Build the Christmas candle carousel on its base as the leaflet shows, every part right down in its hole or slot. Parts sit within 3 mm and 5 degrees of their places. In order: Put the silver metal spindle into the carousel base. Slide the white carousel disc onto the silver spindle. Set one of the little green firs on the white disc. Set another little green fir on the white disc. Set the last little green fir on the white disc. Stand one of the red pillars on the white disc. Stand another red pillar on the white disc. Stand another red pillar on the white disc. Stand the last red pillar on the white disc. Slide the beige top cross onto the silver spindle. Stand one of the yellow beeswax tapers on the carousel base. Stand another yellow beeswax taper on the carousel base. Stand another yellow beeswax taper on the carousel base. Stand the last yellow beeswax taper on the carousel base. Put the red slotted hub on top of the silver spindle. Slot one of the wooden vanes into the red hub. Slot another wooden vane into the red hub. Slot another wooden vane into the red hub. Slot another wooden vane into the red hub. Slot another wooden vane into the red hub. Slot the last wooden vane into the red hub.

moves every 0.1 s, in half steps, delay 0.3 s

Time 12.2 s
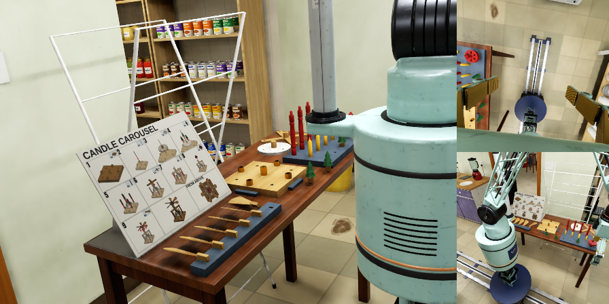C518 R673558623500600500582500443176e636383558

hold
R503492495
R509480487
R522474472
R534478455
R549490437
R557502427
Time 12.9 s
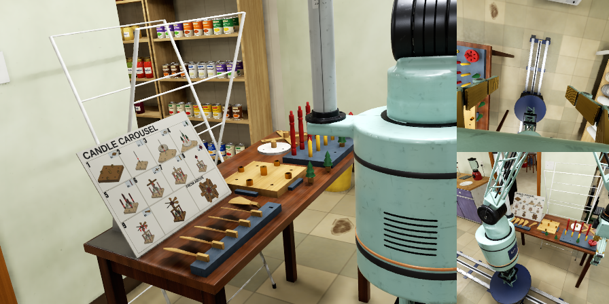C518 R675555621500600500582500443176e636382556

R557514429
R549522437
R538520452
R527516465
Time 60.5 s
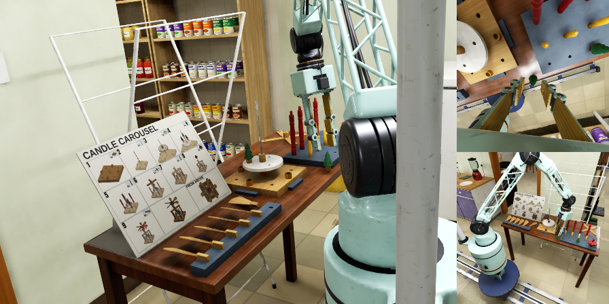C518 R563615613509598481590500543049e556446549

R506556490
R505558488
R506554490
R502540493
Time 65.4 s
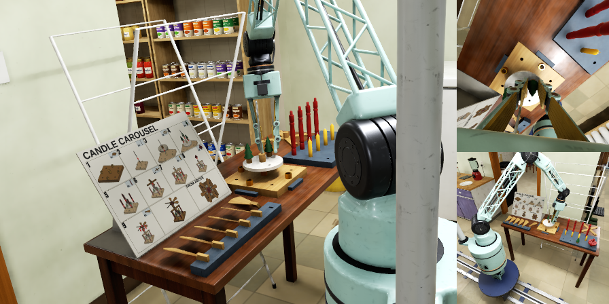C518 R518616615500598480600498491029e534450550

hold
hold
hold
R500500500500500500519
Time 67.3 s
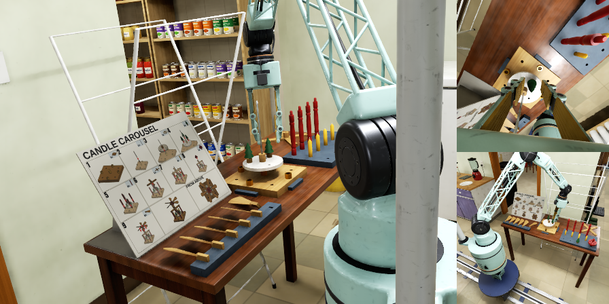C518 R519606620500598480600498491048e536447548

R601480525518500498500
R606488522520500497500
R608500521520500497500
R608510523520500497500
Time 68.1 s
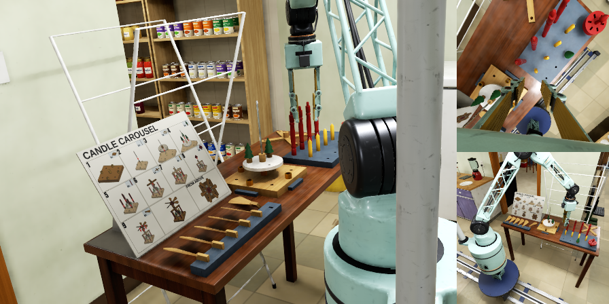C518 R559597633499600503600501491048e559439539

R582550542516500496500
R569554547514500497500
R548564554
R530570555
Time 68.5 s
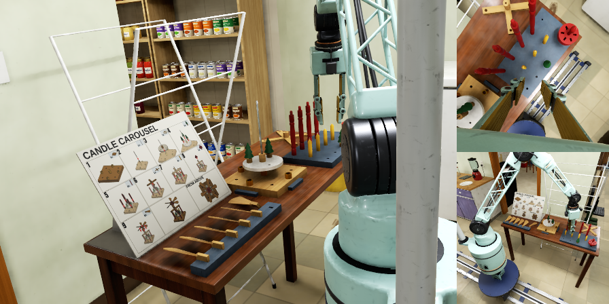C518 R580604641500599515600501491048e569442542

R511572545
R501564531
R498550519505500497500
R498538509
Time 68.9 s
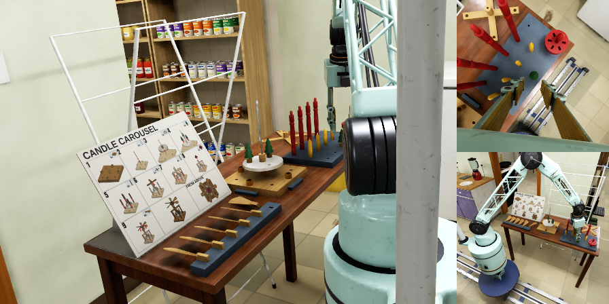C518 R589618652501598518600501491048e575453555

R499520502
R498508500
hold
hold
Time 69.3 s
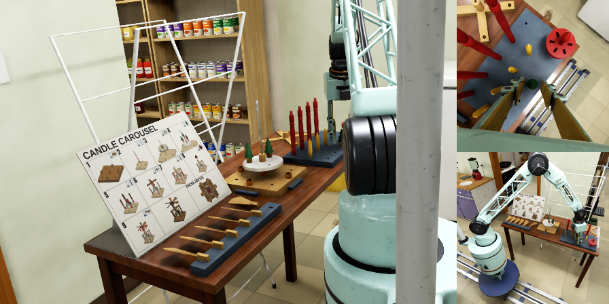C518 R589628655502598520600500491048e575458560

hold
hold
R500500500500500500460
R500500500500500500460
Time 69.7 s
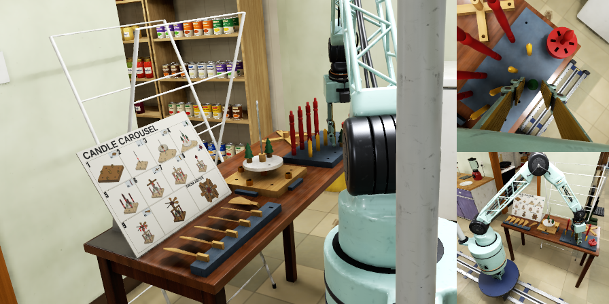C518 R589628655502598521600500491048e575458559

R500500500500500500460
R500500500500500500460
R500500500500500500466
hold
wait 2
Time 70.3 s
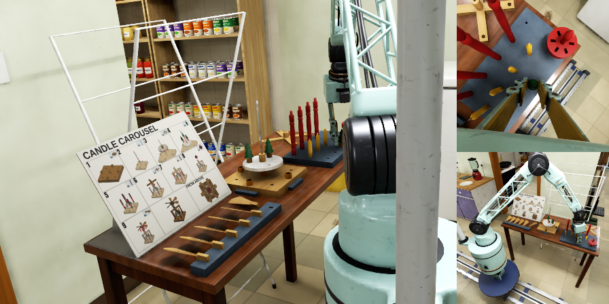C518 R589628655502598521600500491030e575458559

R500484500
R498464500
R493448489
R487444479
R471440458
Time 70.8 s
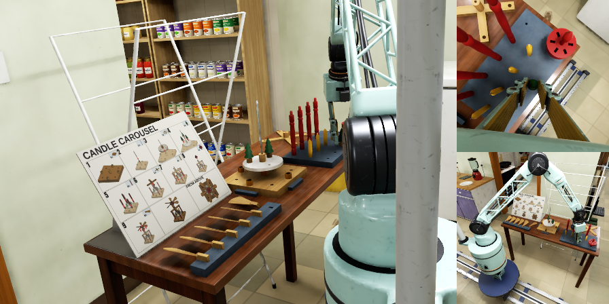C518 R589624655502598521600500491030e574456557

R458442438
R447452426
R440464420
R435474417
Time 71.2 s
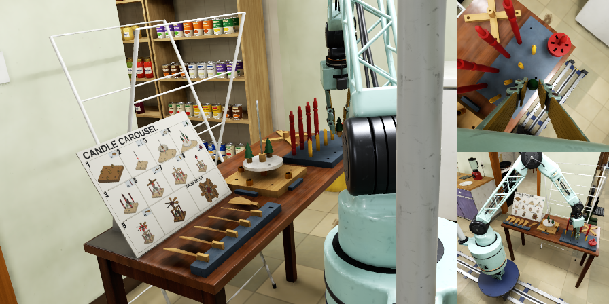C518 R585614649502598522600500491030e572449550

R433478417494498501500
R431482418
R427484419
R426486421494500501500
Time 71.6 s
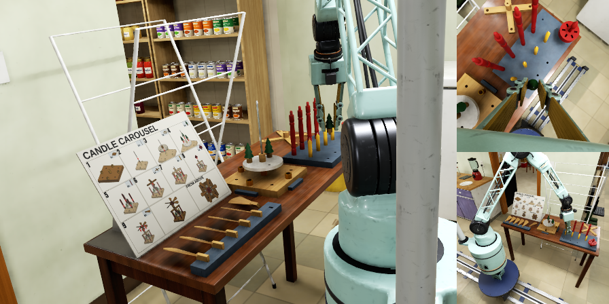C518 R570605629503597523600499491030e562434533

R424490424
R419492427
R414492432494498501500
R411496437
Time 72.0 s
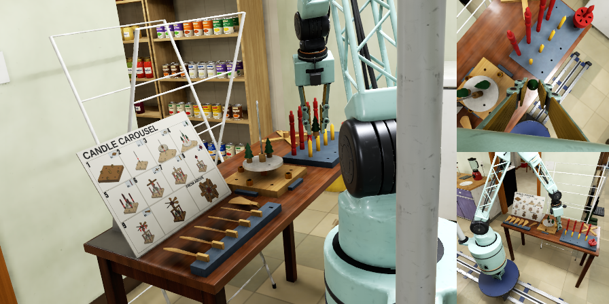C518 R554602612503598521600499491030e553427521

R408502444
R405510455
R406520467
R418532483
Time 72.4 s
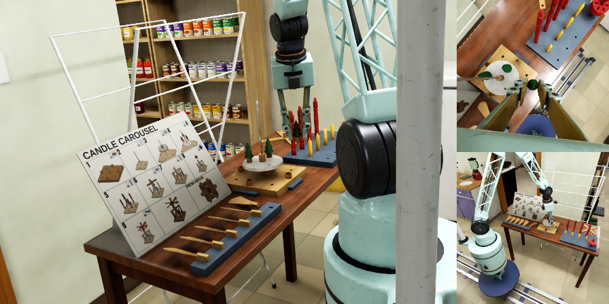C518 R538601600504598520600498491030e546423514

R435540495
R459542502
R480536503
R494522501
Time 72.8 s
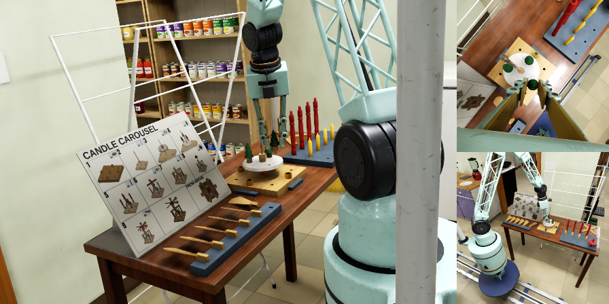C518 R518606594504598519600497492030e533425515

hold
hold
hold
hold
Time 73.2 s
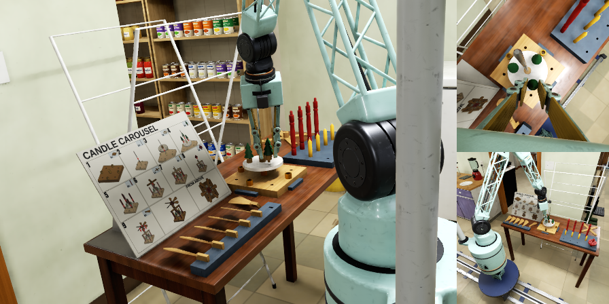C518 R516611594503598519600499492030e532428519

hold
R498504500502500500500
R498506500
R498510500
R500510500
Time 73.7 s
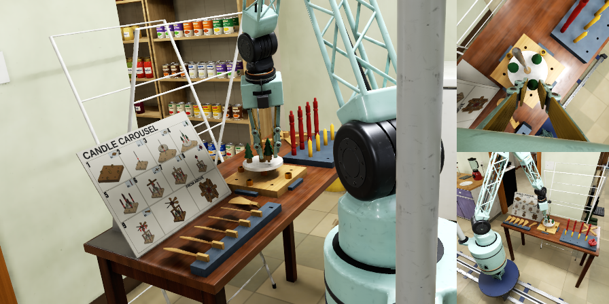C518 R516612594503598519600499492030e532428519

R500512500
R500510500
R500512500
R500510500
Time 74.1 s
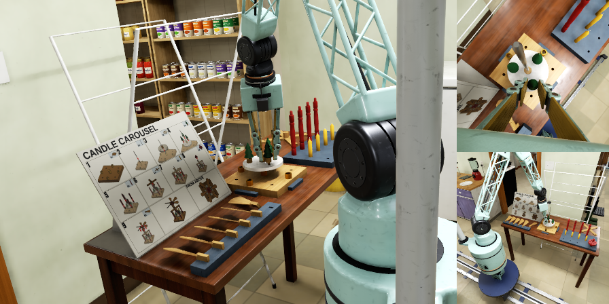C518 R515614594503598520600499492030e531429521

R500506500
hold
hold
R500500500500500500518
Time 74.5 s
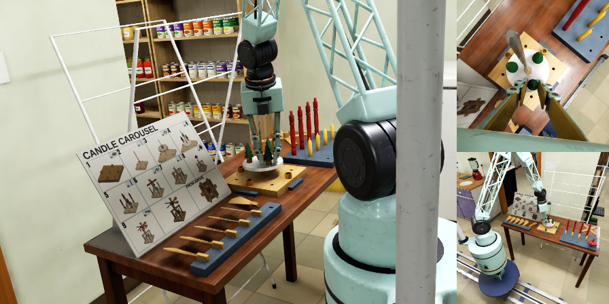C518 R515616594503598520600499492030e530430523

hold
hold
hold
hold
hold
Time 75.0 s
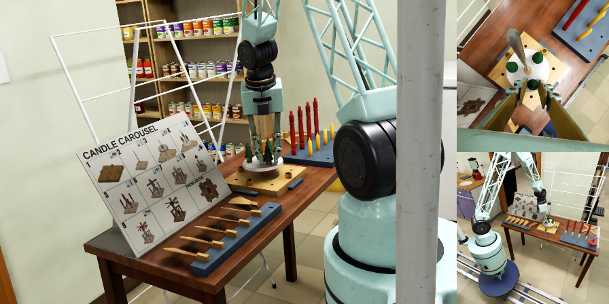C518 R515616594503598520600499492039e530430522

hold
hold
R499484496
R500464492
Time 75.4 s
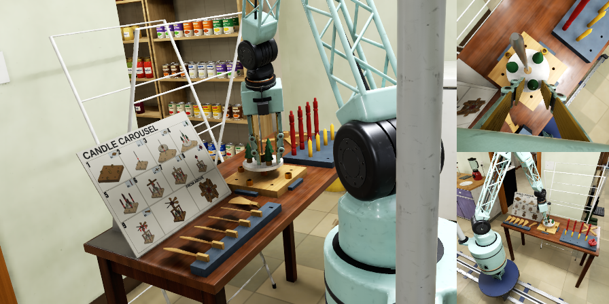C518 R515616594503598520600499492048e530430522

R504440489
R508426490500500500503
R519420493
R533424502500500498495
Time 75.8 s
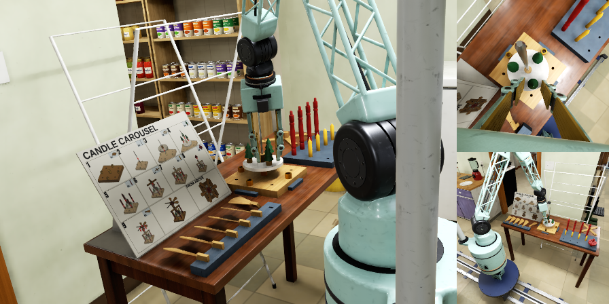C518 R515611593503598520600499492048e532426516

R552436518498500499500
R566444534496500499490
R571454555492502500500
R566464571490502500497
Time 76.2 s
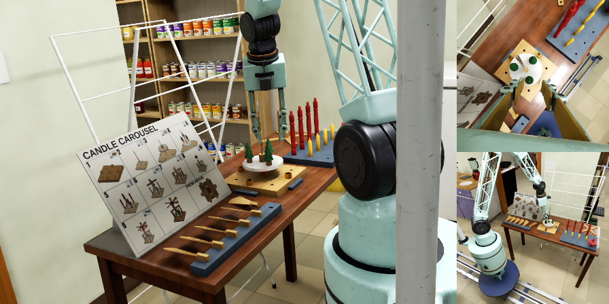C518 R521594593503598521600499492045e539419503

R554474590485502499500
R542480599485500499497
R528490607485500499500
R521498606487502499500
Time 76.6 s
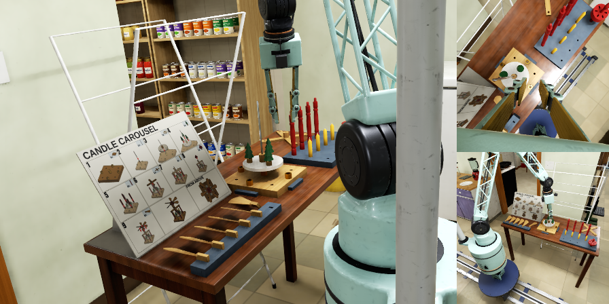C518 R535584605501599514600500492037e547421509

R516514609490502500500
R515528605492502500500
R512542594
R508554576
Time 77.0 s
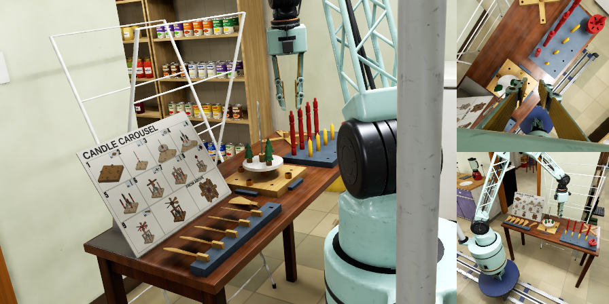C518 R540581624500600504600500491034e548429525

R507556548
R507556527
R504548509
R502542501
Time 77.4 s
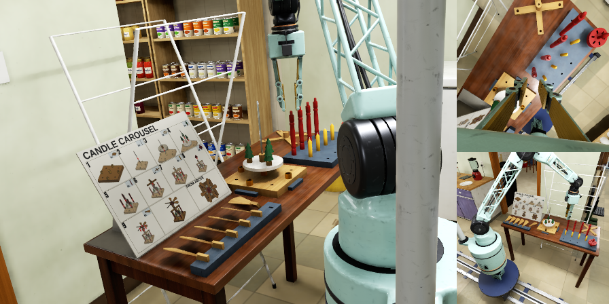C518 R542590645500600498600500491034e549445547

R500524500
hold
hold
R500500500
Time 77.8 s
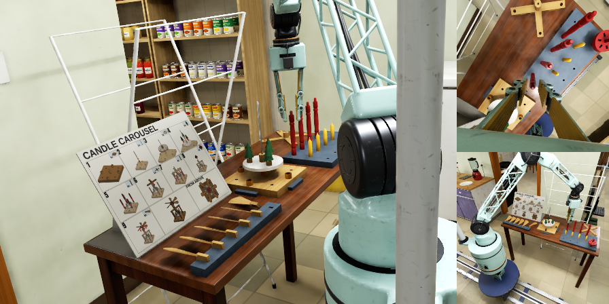C518 R543600647500600499600500490034e549448551

hold
hold
R500500500500500500466
hold
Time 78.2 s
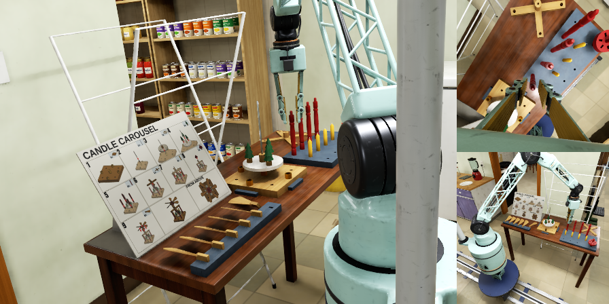C518 R543600647500600500600500490034e549448550

hold
hold
hold
hold
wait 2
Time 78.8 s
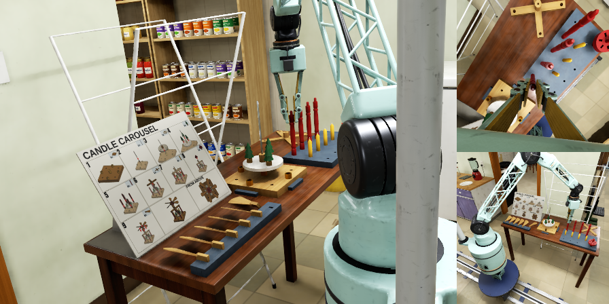C518 R543600647500600500600500490017e549448550

R500482500
R500462500
R495446497
R485442495
R459440485
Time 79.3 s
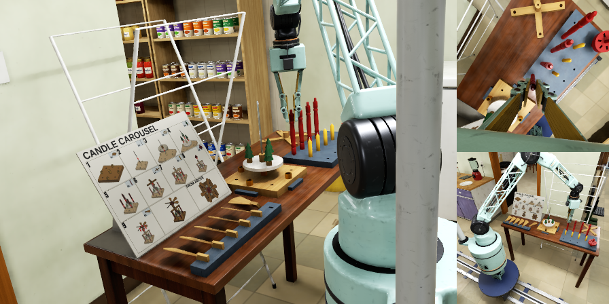C518 R543596647500600500600500490017e549446549

R435442477
R414456469
R403468466498498500500
R398480461
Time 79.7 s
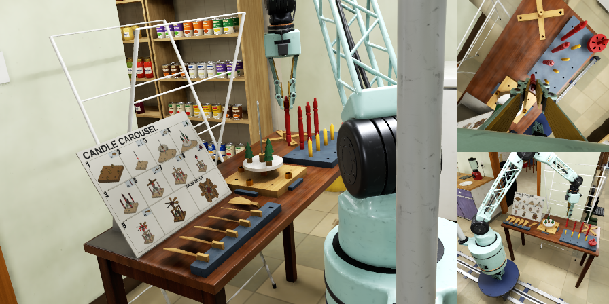C518 R535583644500600501600500490017e545441541

R397490455
R401498448
R406504440
R413508430
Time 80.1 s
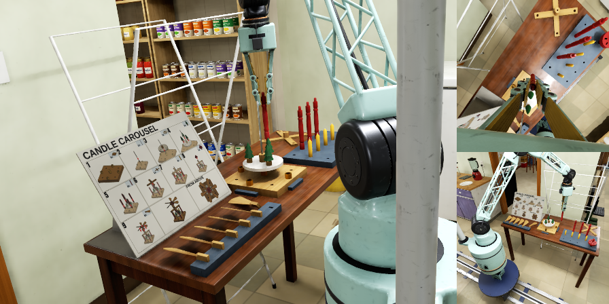C518 R513578636501600501600499491017e535437534

R424512422
R440522412497498503500
R456532412
R477540419
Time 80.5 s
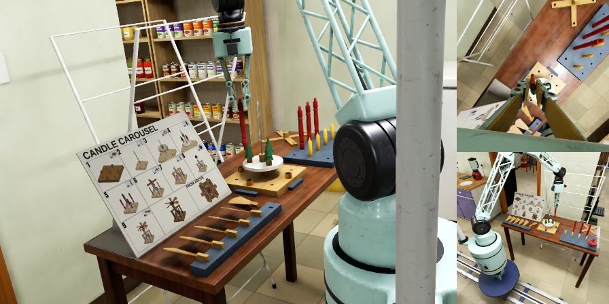C518 R496580623501600501600499491017e528434528

R492546434
R502546458
R504536481
R502520493
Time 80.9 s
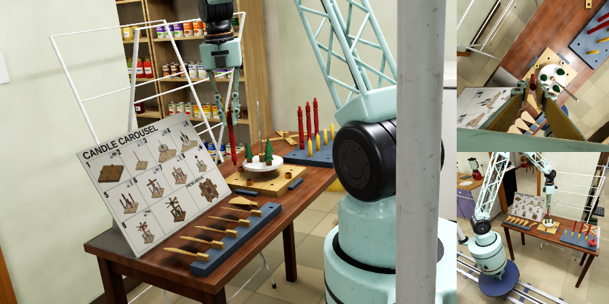C518 R488588604501600501600499492017e523429519

hold
hold
hold
hold
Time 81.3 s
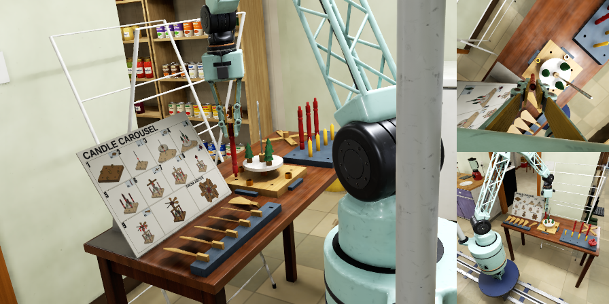C518 R488593601500600499600500492017e523430520

R500502500
R500506502
R500508502
R500510502
R500510500
R500512500
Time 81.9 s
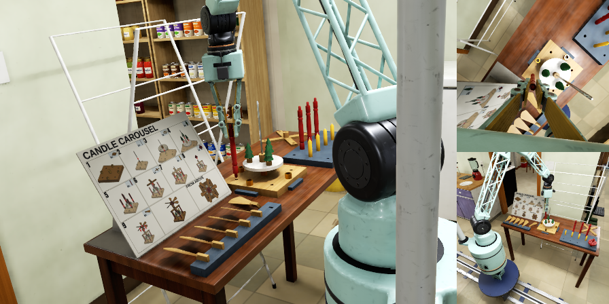C518 R488594602500600499600500492017e522431521

R500512498
R500512500
R500510500
R500510500
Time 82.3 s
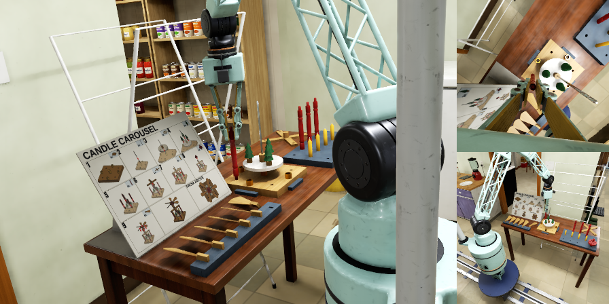C518 R489596602500600499600500492017e522432522

R500510500
R500510500
hold
R500500500
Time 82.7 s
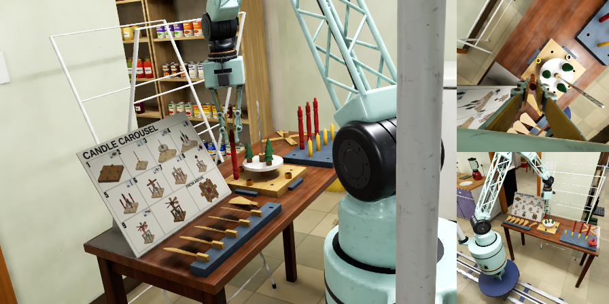C518 R488599602500600499600500492017e521433524

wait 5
R502500500500500500517
hold
R500500500
hold
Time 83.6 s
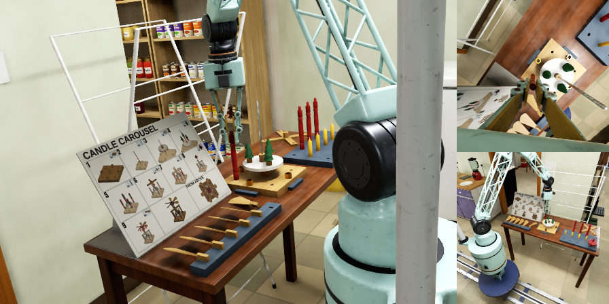C518 R488599602500600499600500492017e521433524

hold
hold
hold
hold
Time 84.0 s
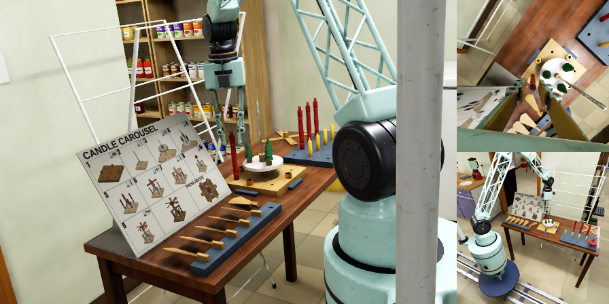C518 R489599602500600499600500492034e521433524

hold
R500484500
R500466502
R501448514
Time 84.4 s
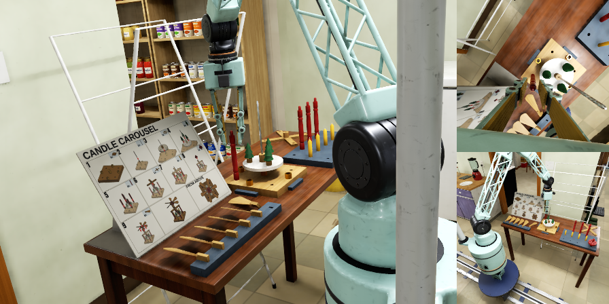C518 R489599602500600499600500492034e521433524

R504442532
R513438553
R523440569
R539448575
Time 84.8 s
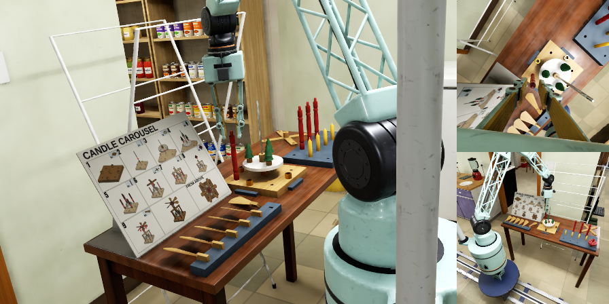C518 R489591604500600500600500492034e523430520

R555458573
R572468569
R581476565
R590482557
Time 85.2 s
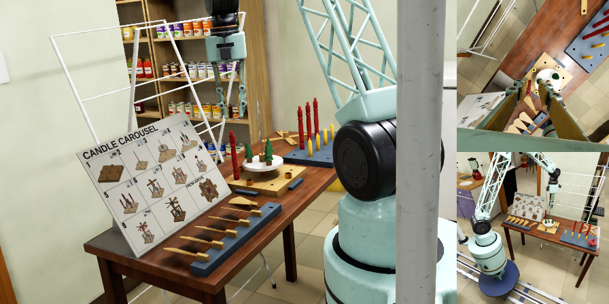C518 R493580616500600499600500492034e527431523

R593488552
R594496549
R597502551
R597506551503502497500
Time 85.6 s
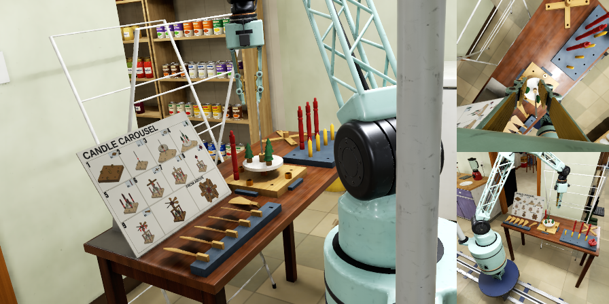C518 R512573631499600498600501492034e537434531

R592510550
R590520550
R585528556
R573540557
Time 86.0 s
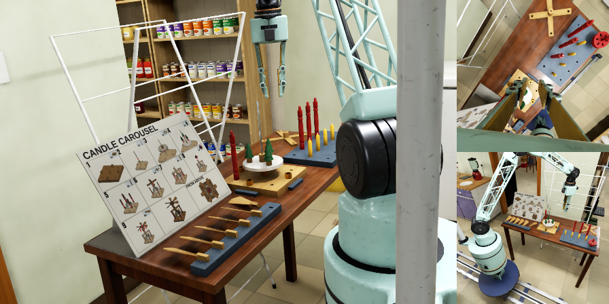C518 R533574641499600499600501491034e546438538

R556548554
R534556549
R517562543
R503564530
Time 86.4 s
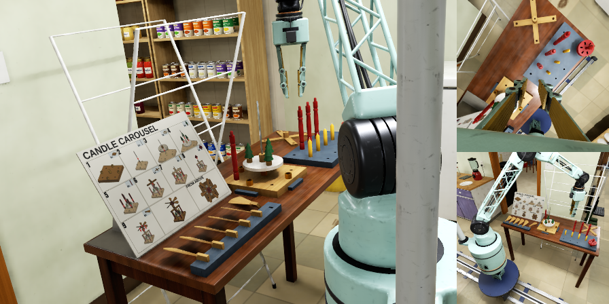C518 R550580653499600498600501491034e554447549

R497562515
R497550503504502499500
R498538500
R498520500
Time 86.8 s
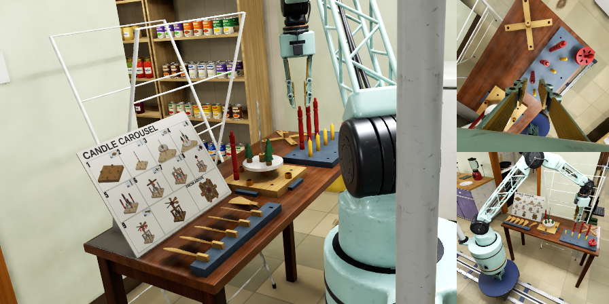C518 R553593661500600498600500491034e554455558

hold
hold
hold
hold
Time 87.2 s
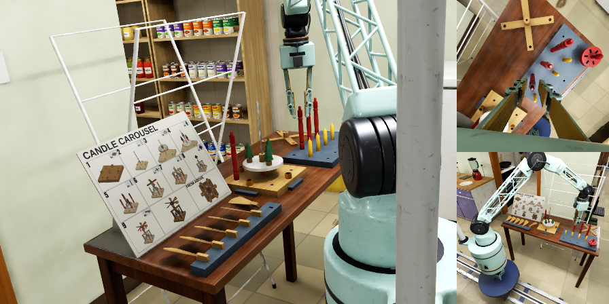C518 R553600661500600499600500490034e554456559

R500500500500500500466
hold
hold
hold
hold
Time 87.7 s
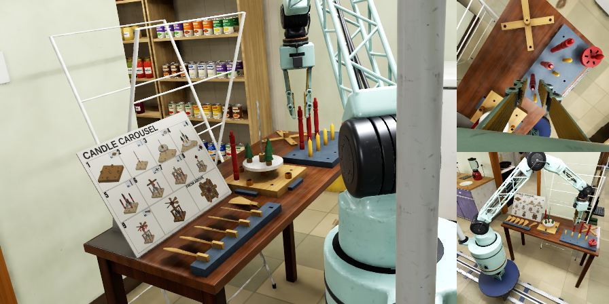C518 R553600661500600500600500490034e554456559

hold
hold
hold
R500484500
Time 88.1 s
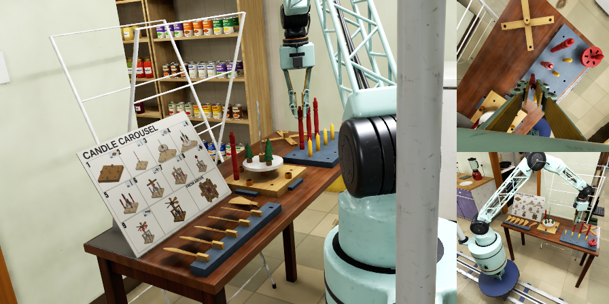C518 R553600661500600500600500490017e554456559

R500466500
R499448496
R497444488
R492440467
R489442445
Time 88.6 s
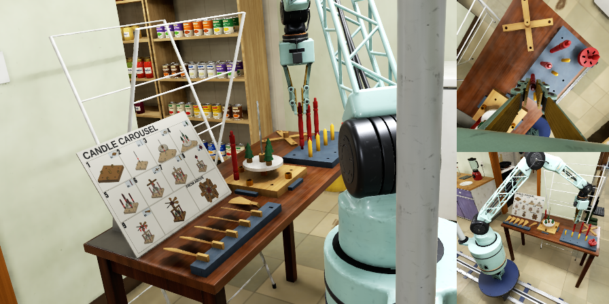C518 R553594661500600500600500490017e554453556

R484446424
R482456410
R481472402
R480482398
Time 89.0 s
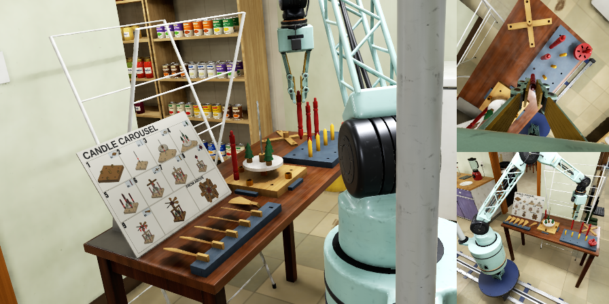C518 R550581650500600502600500490017e553442544

R476492399
R473496397
R470498398494498499500
R466500399
